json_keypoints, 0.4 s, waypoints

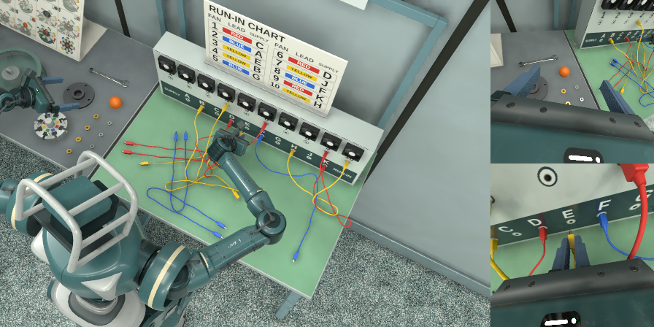R 618 -130 72, 70 0 -71, 1 -100 0, 11. L 416 413 210, 75 -39 -53, -46 -89 0, 110. Base. Camera -130 -476 1593, 39 16 -90, 47 -88 4
{"right": {"points": [533.4, -131.0, 157.2, 617.9, -115.1, 72.0, 618.1, -145.8, 72.0]}, "left": {"points": [325.3, 459.2, 274.1, 385.9, 354.9, 210.3, 445.3, 470.5, 210.0]}, "base": [0.0, 0.0, 0.000]}

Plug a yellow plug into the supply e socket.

{"right": {"points": [546.5, -132.2, 144.5, 631.2, -121.3, 59.6, 631.4, -141.3, 59.5]}, "left": {"points": [325.4, 459.4, 274.3, 386.0, 355.0, 210.6, 445.4, 470.7, 210.3]}, "base": [0.2, 0.0, 0.000]}
